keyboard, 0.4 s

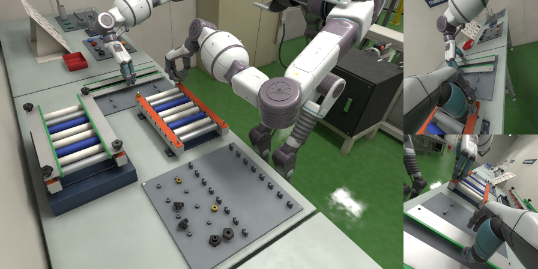R -349 669 1176, 1 100 -2, 54 -2 -84, 53, tips 21 22 153, 34 94 155, 9 95 155. L -98 622 1101, 0 100 0, 95 0 -30, 5, tips 21 -44 153, 33 -70 155, 9 -69 155. Base. Camera 723, 0 66 76, 100 0 0

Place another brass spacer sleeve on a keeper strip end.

L> f12 x5 thumb -1 1 0 index 0 1 0 middle 0 1 -1
